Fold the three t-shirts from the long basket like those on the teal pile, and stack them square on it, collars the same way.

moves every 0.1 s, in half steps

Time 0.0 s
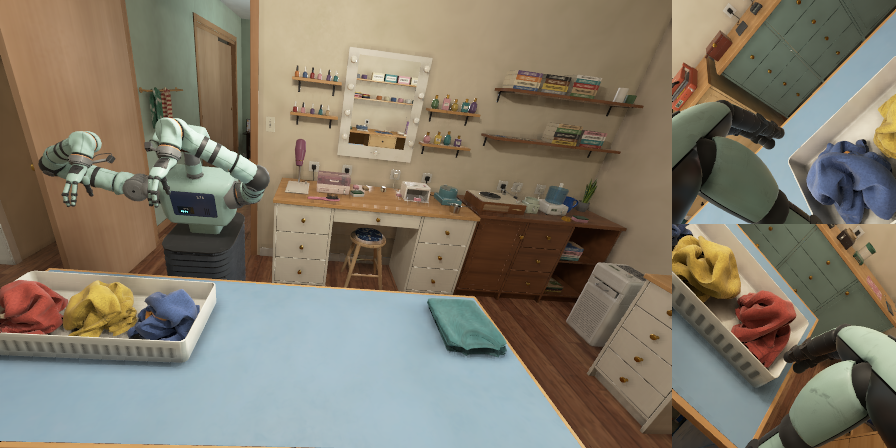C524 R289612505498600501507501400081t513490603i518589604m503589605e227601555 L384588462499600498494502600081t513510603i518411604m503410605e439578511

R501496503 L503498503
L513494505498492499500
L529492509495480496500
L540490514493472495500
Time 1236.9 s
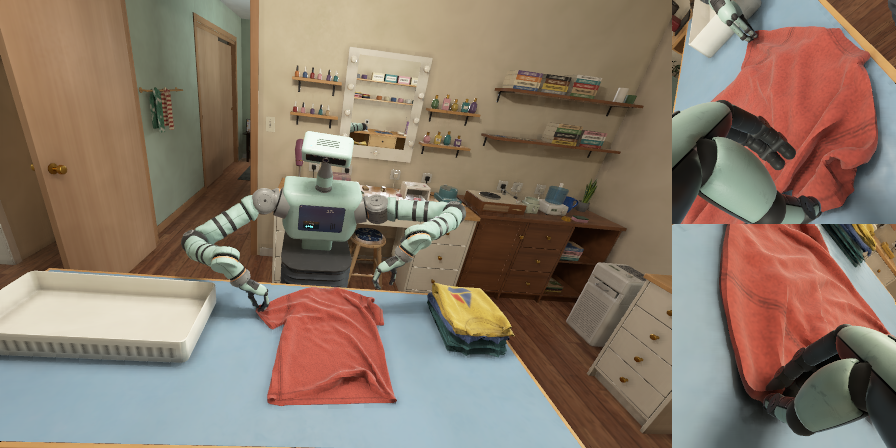C524 R451672453499600499600501495000t513538602i517549605m504546604e383644503 L560650466508600504596492528035t513485605i517437605m503437605e627597526

L499538502498504506500
L497546503497506507500t500494499i500503499m500502499
L497546503496506509500t500498500i500502500m500502500
L497544503498506510500t500497500i500502500m500502500
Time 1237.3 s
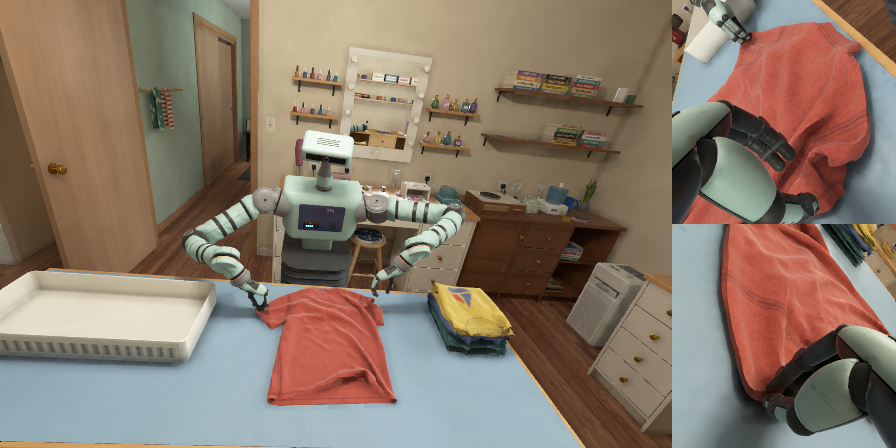C524 R451672453499600499600501495000t513538602i517549605m504546604e383644503 L559660466502600502597498524030t513481604i517439605m503438605e628601525

L497542503499506508500t501491498i500506499m500504499
L497534503t500501500i501500500m500501500
L499524504497500501500m500499500
L499520502i500497501
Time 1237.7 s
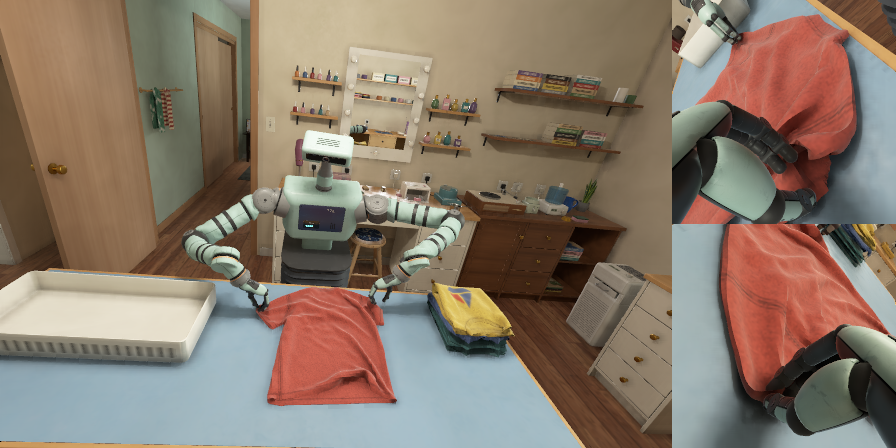C524 R451672453499600499600501495000t513538602i517549605m504546604e383644503 L558668466498600501598502522027t513480604i518440605m503440605e628605525

L499520502
L499520502
L499520502
L499520502
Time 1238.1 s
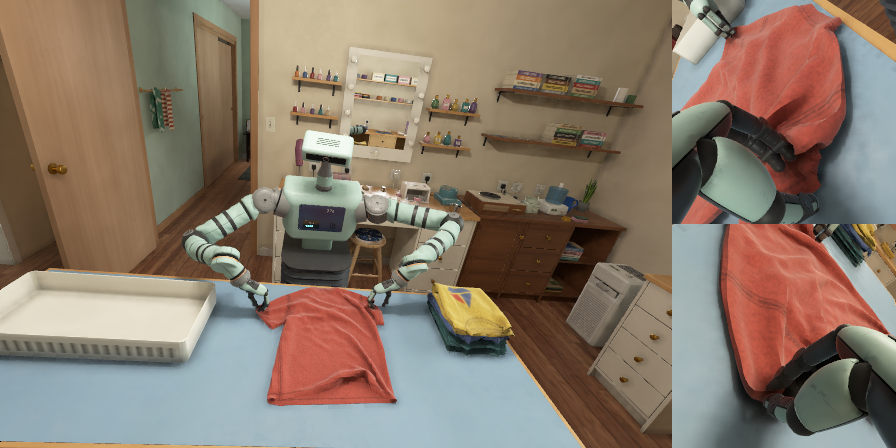C524 R451672453499600499600501495000t513538602i517549605m504546604e383644503 L558674466498600501598502522030t513482604i517439605m503439605e628608524

L499518502
L499510502
hold
hold
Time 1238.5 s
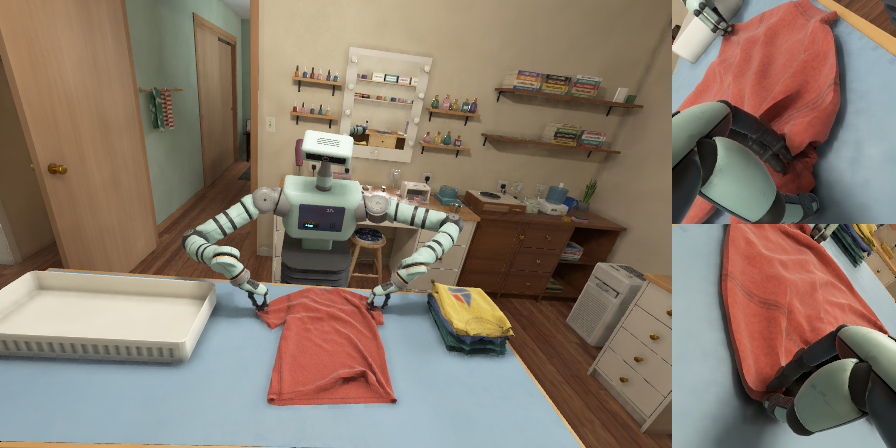C524 R451672453499600499600501495000t513538602i517549605m504546604e384644503 L558676466498600500598502522029t513482604i517440605m503440604e628609524

Lm500499501
Lt500497500i500502500m500501501
Li500501500m500499501
Lt501491498i500505499m500501500
Lt500499500i500499500m500499500
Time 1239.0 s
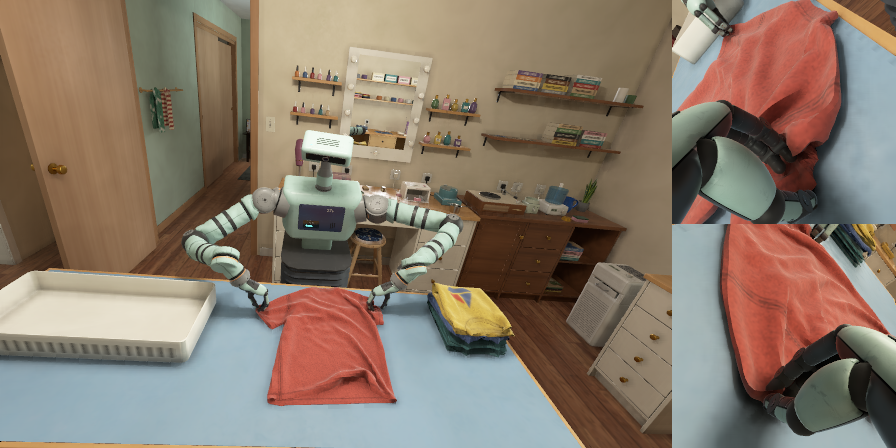C524 R451672453499600499600501495000t513538602i517549605m504546604e384644503 L558676466497600500598502522024t513478604i517441605m503441604e628609524

Lt500494499i500504500m500502500
L503504503t501489497i500508498m500504499
Lt501484495i500511497m500506499
Li500510498
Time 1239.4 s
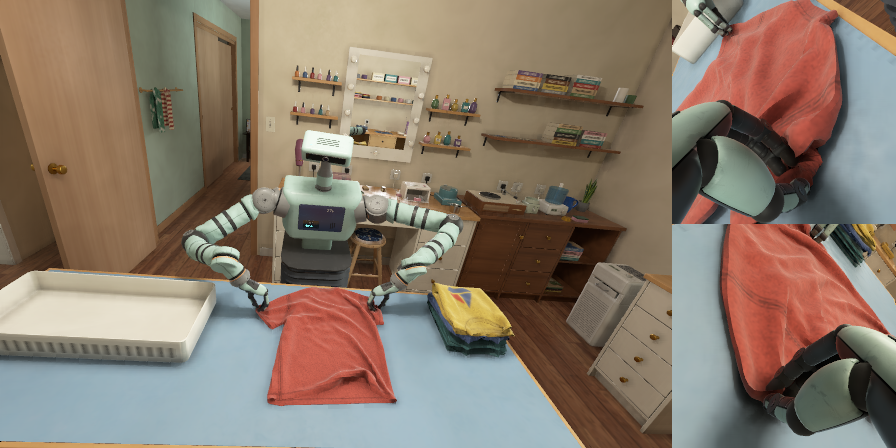C524 R451672453499600499600501495000t513538602i517549605m504546604e384644503 L558676466498600500598502522008t514467601i518448603m503445603e628609524

Lt500492498m500503500
Li500505499m500502500
Lt501495499i500506499m500503501
Lt501494498m500503500
Li499507498m500504500
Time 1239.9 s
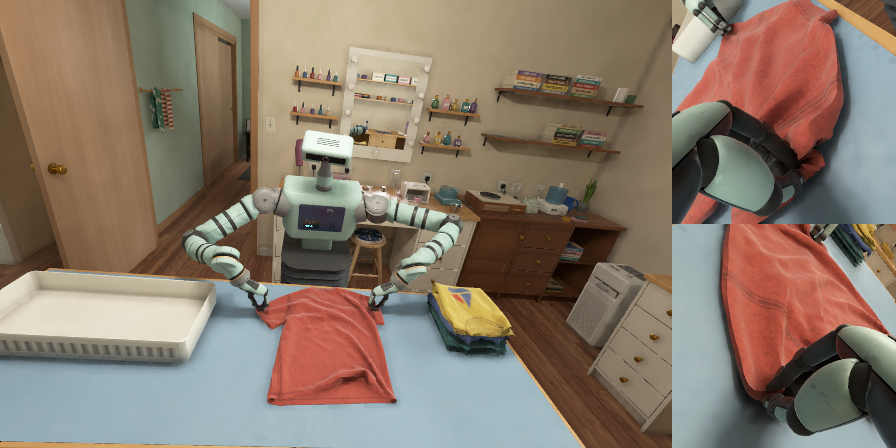C524 R451672453499600499600501495000t513538602i517549605m504546604e384644503 L558676466498600500598502522000t514463601i518451604m503450603e628609524

Lt501493497i499508497
Lt501492497m500503499
Lm500503499
hold
Li500509498
hold
Lt501491497i500509497m500503499
Lm500504499
Lt501490496i499509496
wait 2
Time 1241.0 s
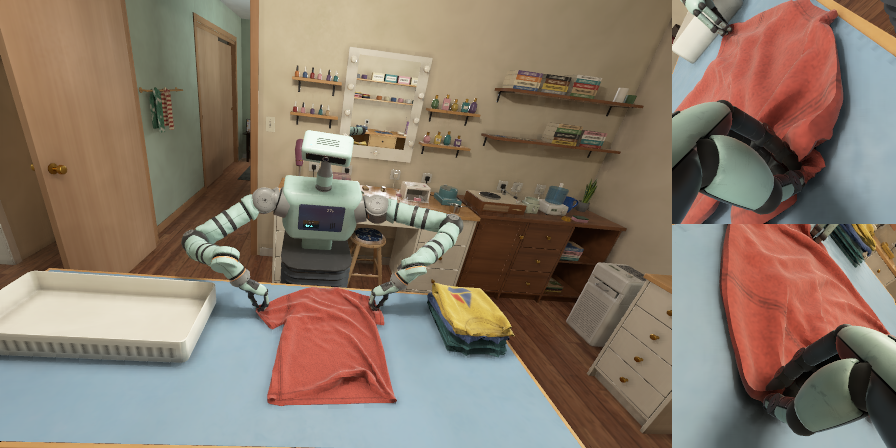C524 R451672453499600499600501495000t513538602i517549605m504546604e384644503 L558676466498600501598502522000t513463602i517451604m503452603e628609524

R497494503 L506494500i500510497
R494490504 L510484497
R492488503 L510478496t501490496
R490486504 L510474496i499510496m501503499
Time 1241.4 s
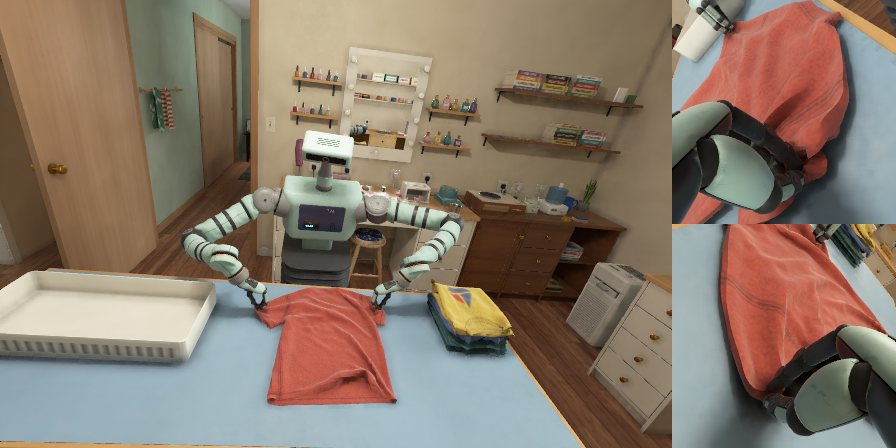C524 R450670453499600499600501495000t513538602i517549605m504546604e382643504 L560673465498600501598502522000t514463602i518452605m503453603e628608524

R490488504 L509474495t501489495
R491490505 L509478495i499510496
R490494504 L512488492m500503499
R485500505 L517496490e498496495
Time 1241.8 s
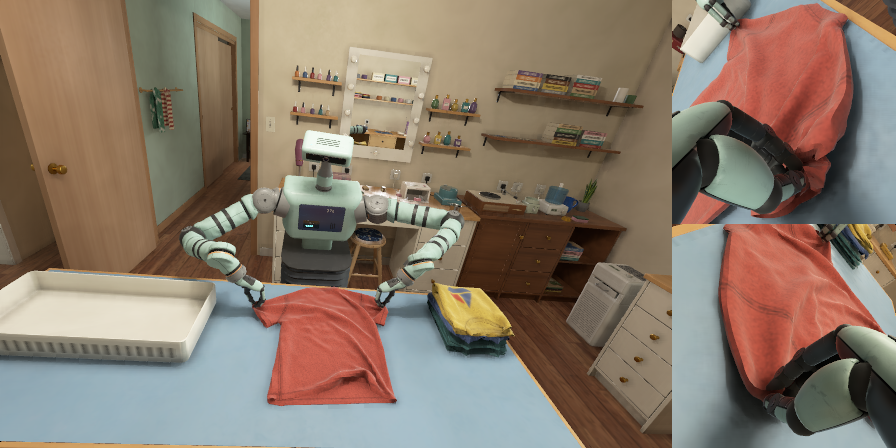C524 R447669454499600499600501495000t513538602i517549605m504546604e381641505 L562669463498600501598502522000t514463602i517452605m504453604e628606525

R485502505 L518502488
R487502506 L515502489t501488495m500503499
R490506504 L511506494
R494512504 L505512498
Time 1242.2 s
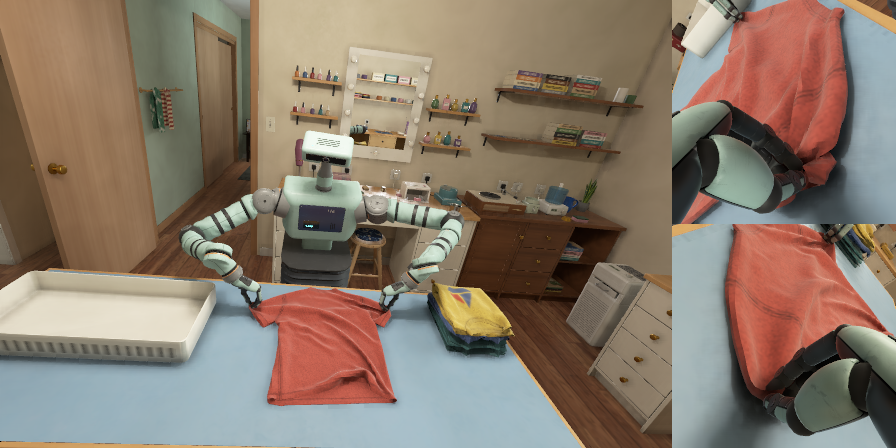C524 R445671455499600499600501495000t513538602i517549605m504546604e379642507 L566671460498600501598502522000t514463602i517452605m504453604e628606525

R496514505 L503514499i499511496m500504499
R497512503 L504512500
hold
R499500504
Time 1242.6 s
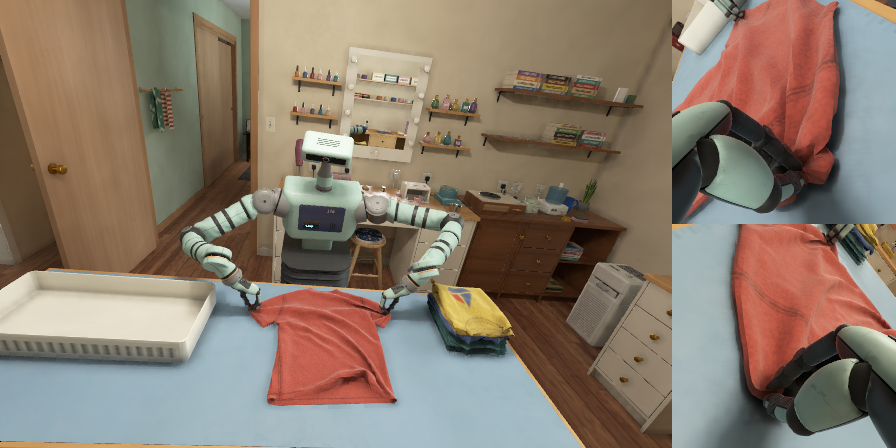C524 R444673455499600499600501495000t513538602i517549605m504546604e379643508 L566674460498600501598502522000t513463602i516452605m503454604e628607524

L499498502i500512495
hold
hold
R499498502 L501500509
R499500504t501506497i500492497m500499499 L501500513t501492497i501508497m500501499
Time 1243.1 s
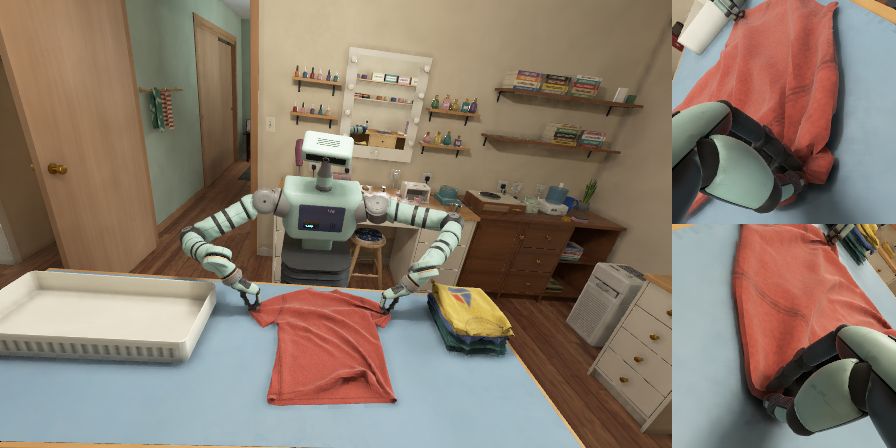C524 R444674455499600499600501495000t513538602i517549605m504546604e379643509 L566674461498600501598502522000t513464602i516452605m503454604e628607525

R496498505t500494501i500501499m500505500 L503498510t500505501i501499500m500494501
R494496504t499490502i500502500m500505501 L504496506t499508502i501497500m500495501
R493496501t499483503i500509501m500510502 L505496504t499515502i500491501m500490501
R493498501t499490502i500505501m500504501 L506498502t500508501i500496500m500497500
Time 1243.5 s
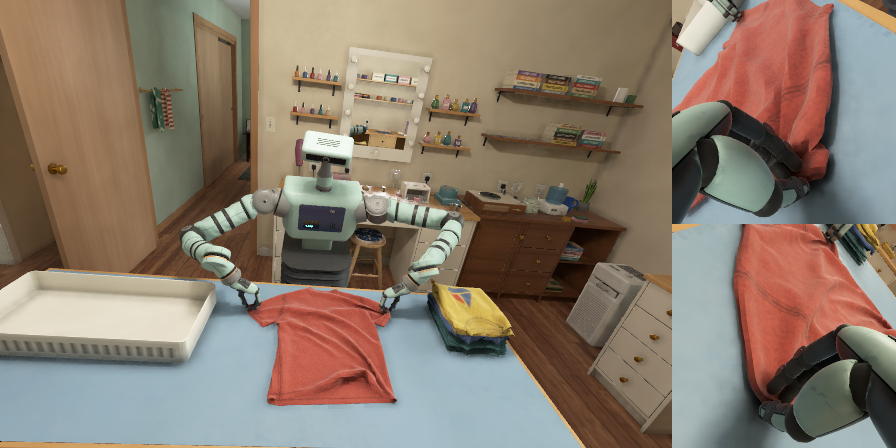C524 R443674455499600499600500495011t513529604i517552605m504552605e379643509 L567674462498600501598502522010t513471604i518449605m503448605e629607526

R493498501t500490501i500508501m500507501 L506498502t500509500i500493500m500494500
R493494501t500489500i500510500m500510500 L505494504t500510500i500490500m500491500
R497482503i500510500m500510500 L503482503500498500500t500511500i500488500m500489500
R499468502500504500500t500493500 L501470503500496500500i500492500
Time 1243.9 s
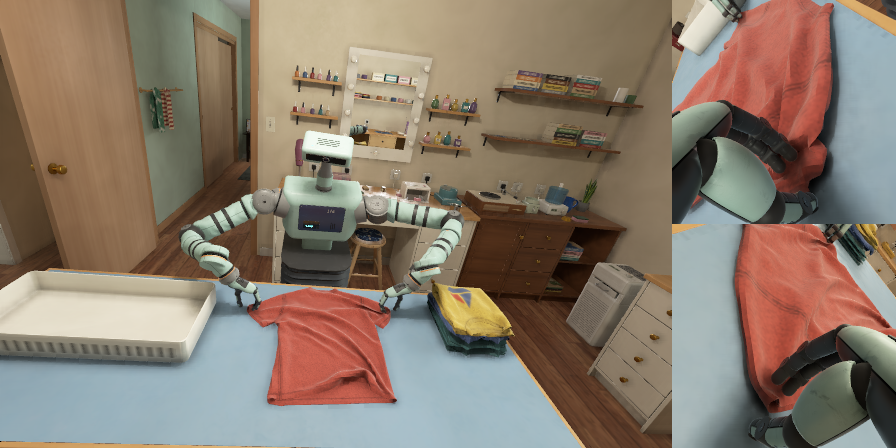C524 R442672455499600499600501495034t512516605i518563605m504563606e378642510 L568673462498600501597502522032t513483604i518438605m503438605e629606527

R499462502500506500500 L501464503500496500500
R499462504m500501500 L501464503500496500500
R501464503500504500500 L501464503500496500500
R502464501500506500500 L499464502500496500500
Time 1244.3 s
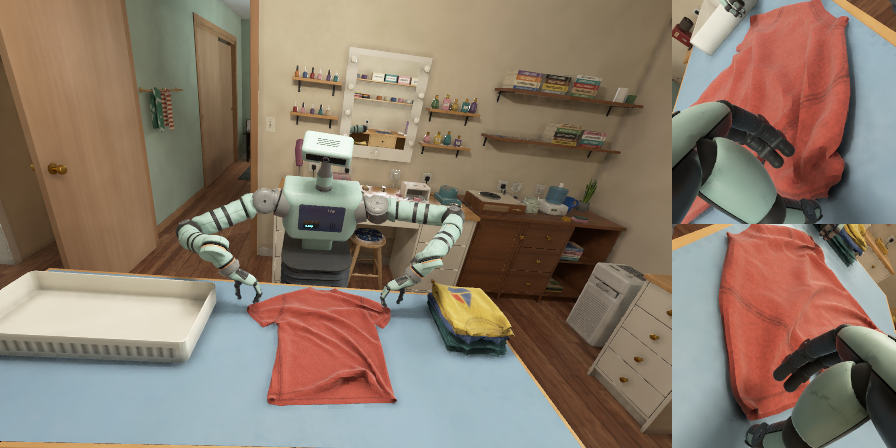C524 R442664456499600499600501491040t512513605i518566605m504565605e376636509 L569665462498600500597502525040t513487604i518434605m503434605e629602529

R501462503500504500500e499486491 L499464502500496500500
R500464504500504500500 L502466501500496500500
R499478502 L500478500
hold
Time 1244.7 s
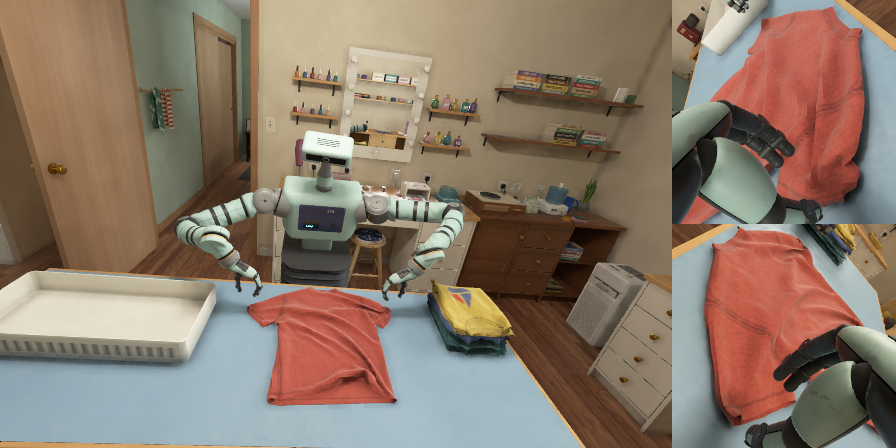C524 R442658456499600498599501488040t512513605i518566605m504566605e376633508 L569659462498600500596502528040t513487604i518434605m503434605e629599530

hold
hold
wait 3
R500496504
hold
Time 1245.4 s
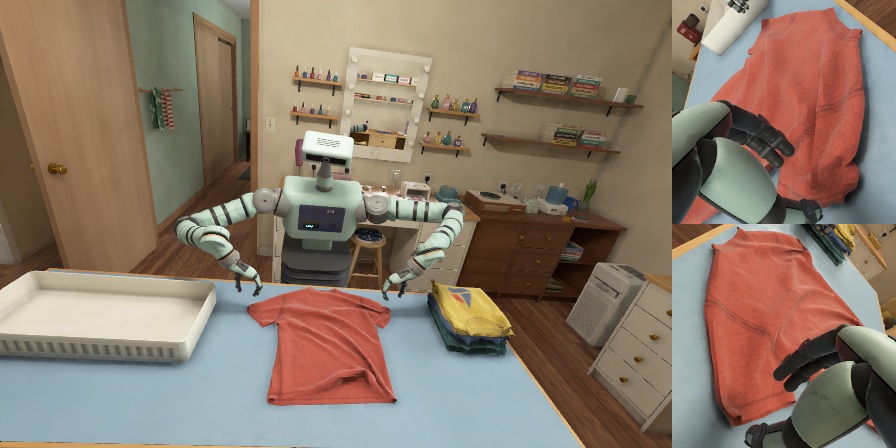C524 R442658456499600499599501488040t512513605i518566605m504566605e376633508 L569659462498600501596502528040t513487604i518434605m503434605e629599530

hold
R499498502
hold
R505482504500506500500 L496482505501492498500
R512456507500518504500 L491456507503480497500
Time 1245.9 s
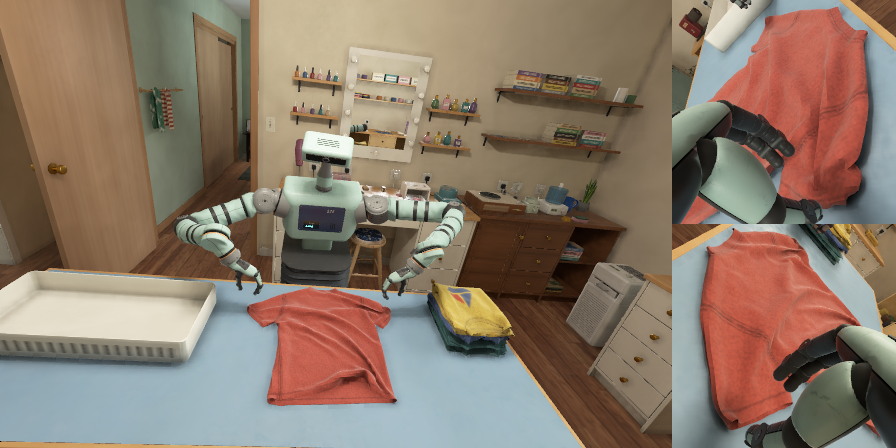C524 R443655456498600499599502484040t512513605i518566605m504566605e375632508 L568656462499600501595500533040t513487604i518434605m503434605e629599531

R517440511501526507500 L486438507504474495500
R520434515504528506500 L484434508504472495500
R520434515504530506500 L484434508503472493500
R519436512502530505500 L484436507503472493500
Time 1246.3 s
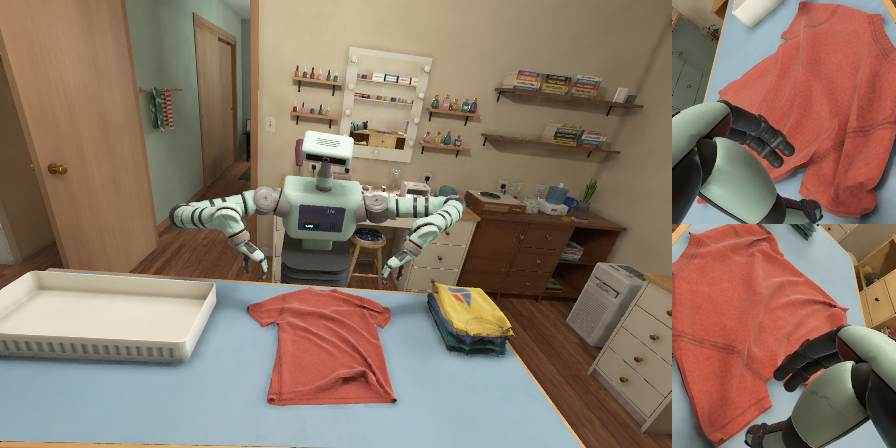C524 R448641460492600502592508463040t512513605i518566605m504566605e374619504 L566642464504600504585495552040t513487604i518434605m503434605e629593533

R519436512502528505500 L484436507504472495500
R519436512502528505500 L482434508504472495500
R519436512502528505500 L482434508504472495500
R519436512504528506500 L484434507504470495500
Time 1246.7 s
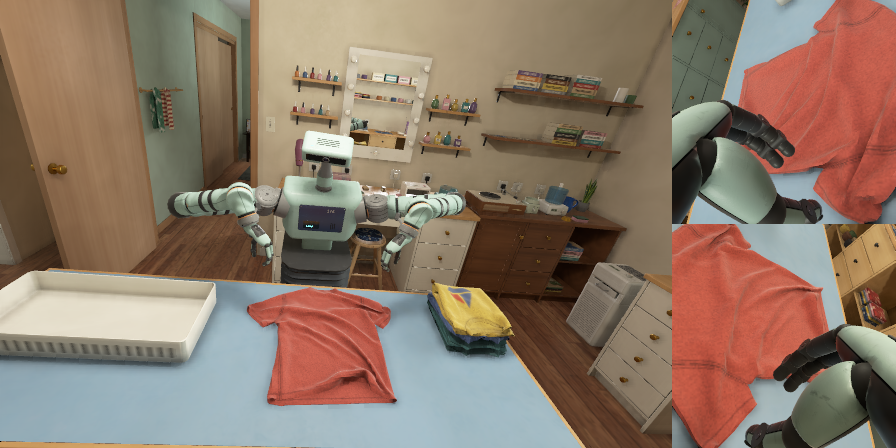C524 R452627463489599506581513443040t512513605i518566605m504566605e377607500 L563628466506599508571490569040t513487604i518434605m503434605e627589531

R520436515504528506500 L484436508504472495500
R522434515505526504500 L478436511506472496500
R524434516505526504500 L476436512508472497500e480472470
R524436516505526504500 L476436512506474496500
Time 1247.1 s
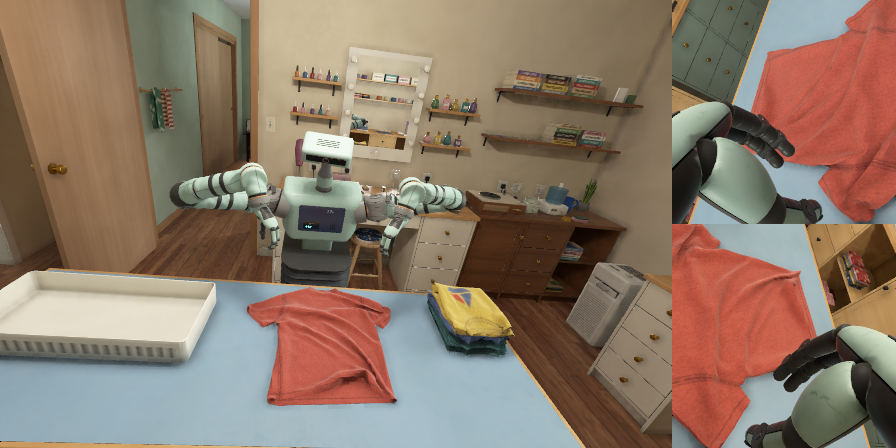C524 R458613466486598513567519428041t512513605i518566605m504566605e382595495 L559614469507599515554484582040t513487604i518434605m503434605e624583526

R524436516506526502500 L478434513506474496500
R524434516506528502500 L478434513507474499500
R524434516505528504500 L478436513507474499500
R526434517505526504500 L478436513506474496500
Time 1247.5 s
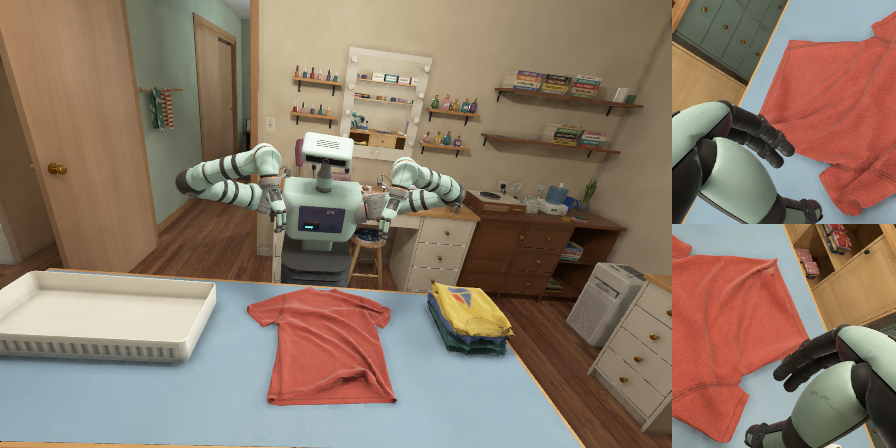C524 R464599469487597520550524417041t512513605i518566605m504566605e390582491 L555600472506598521536478591040t513487604i518434605m503434605e618576521

R524436516505526504500 L478436513506474496500
R521436517506526502500 L476436512506472496500
R516450515506520502500 L480450511505478498500
R507476509 L491476507
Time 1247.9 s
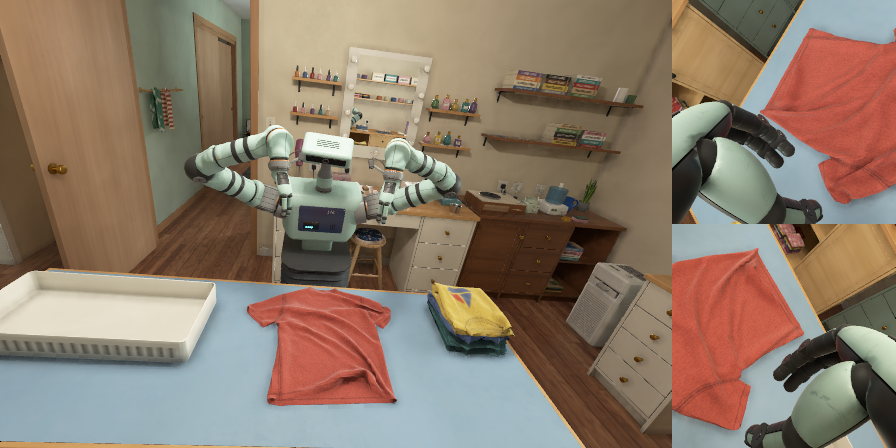C524 R469587473488596526535529411041t512513605i518566605m504566605e398569492 L550589475504596526519474595040t513487604i518434605m503434605e611566517

hold
hold
hold
hold
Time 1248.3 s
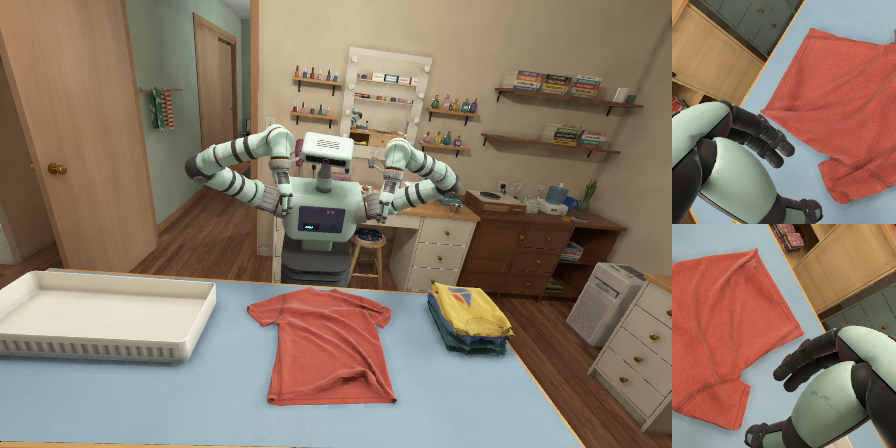C524 R469587472489596526535529411041t512513605i518566605m504566605e398569492 L550589475504596526519474594040t513487604i518434605m503434605e611566517

hold
hold
L499498504
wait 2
B501500500
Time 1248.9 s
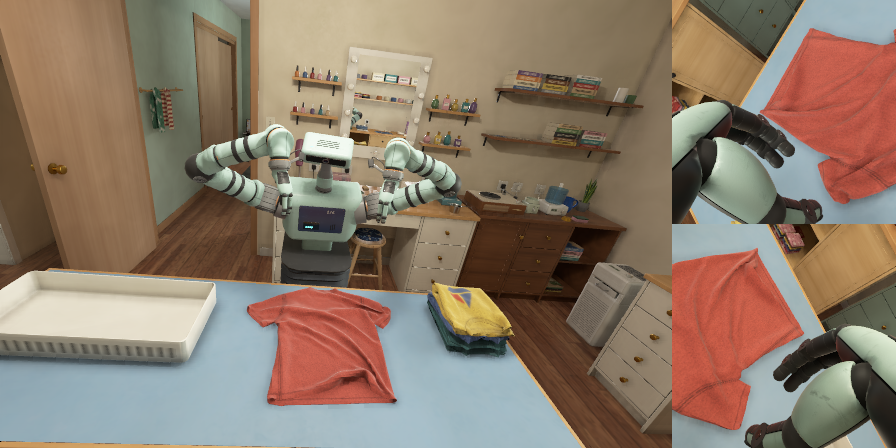C524 R469587472489596526535529411041t512513605i518566605m504566605e398569492 L550589475504596526520474595040t513487604i518434605m503434605e611566517

B509502501
B522505503
B530506503
B529505503
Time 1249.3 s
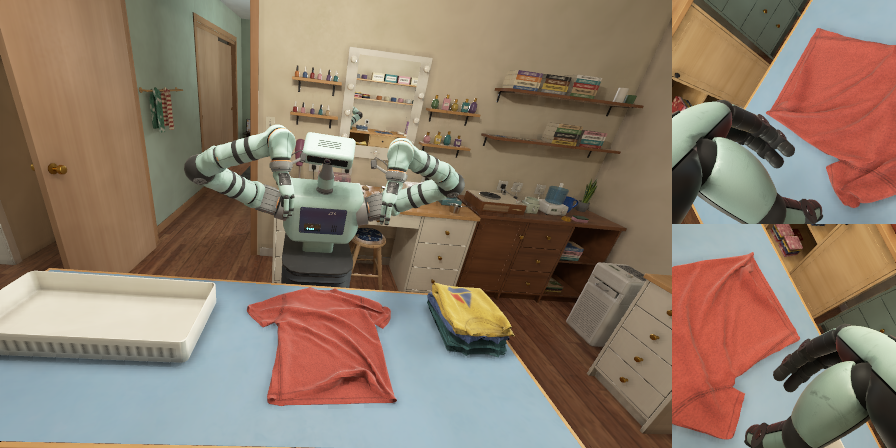C524 R471587465489596526536528411041t512513605i518566605m504566605e401569483 L553589468504597526519474595040t513487604i518434605m503434605e613566510

B519504502
hold
hold
hold
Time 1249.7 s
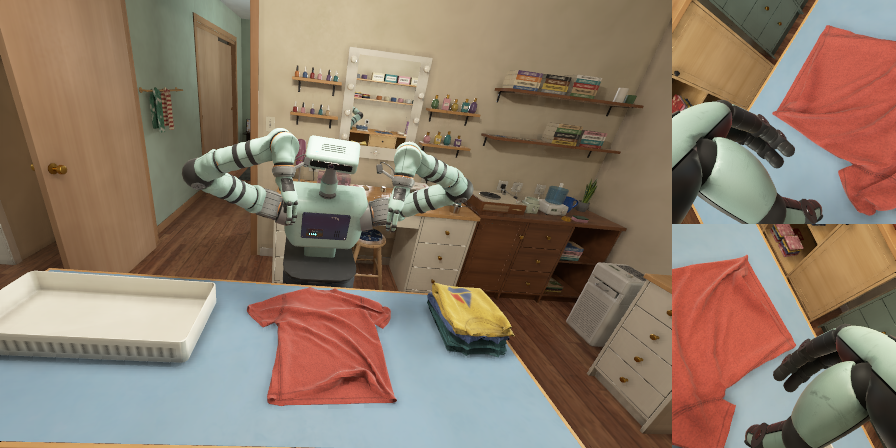C524 R474587460488596526536528411041t512513605i518566605m504566605e402568479 L555589463504597526519474595040t513487604i518434605m503434605e615566506

hold
hold
hold
hold
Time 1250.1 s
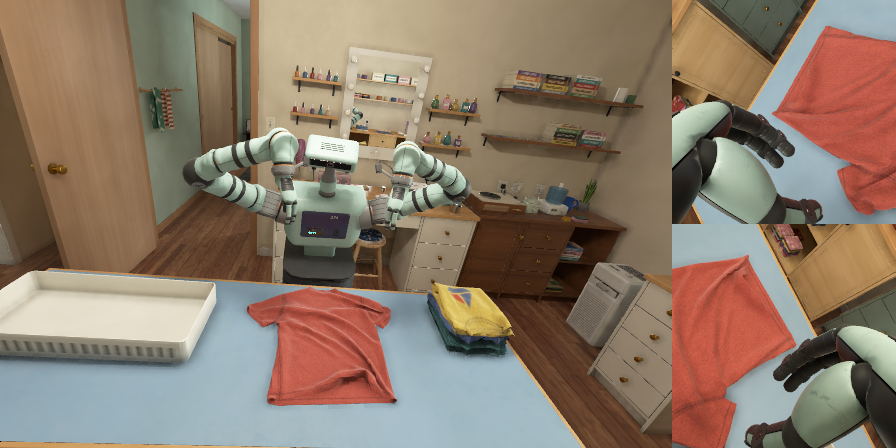C524 R473588459488596527536529411041t512513605i518566605m504566605e403569478 L555589462504596526519473595040t513487604i518434605m503434605e615566506

hold
hold
L500496504
R499510482496494500500t500502500i500499500m500499500 L490508498499506502500t500499500i500501500m500501500
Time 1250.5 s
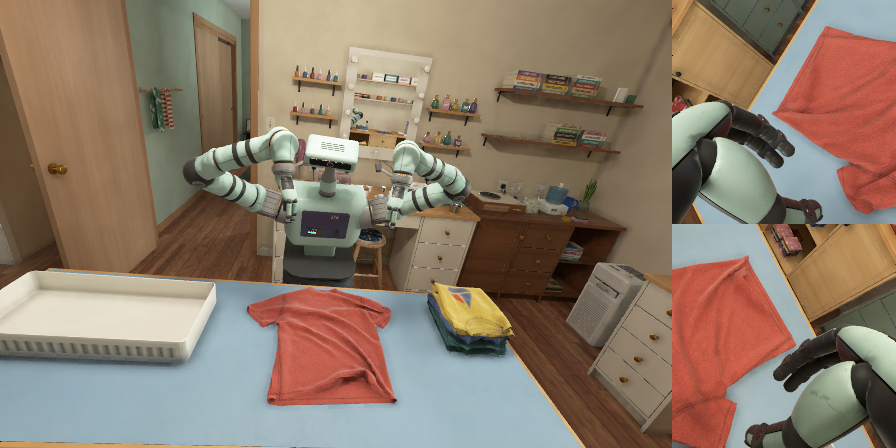C524 R473587460488596526536528411041t512513605i518566605m504566605e403569478 L555589463504597526519474595040t513487604i518434605m503434605e615566506

R500530452489482500500 L475522497495516502500
R501544434486472498500t500503500 L464530498493520501500t500497500
R500546431486470498500t501509499i500495499m500497499 L459530501495522502500t500499500
R497546432483470500500t500501500i500499500m500499500 L458530502494524504500t500498500i500501500m500501500
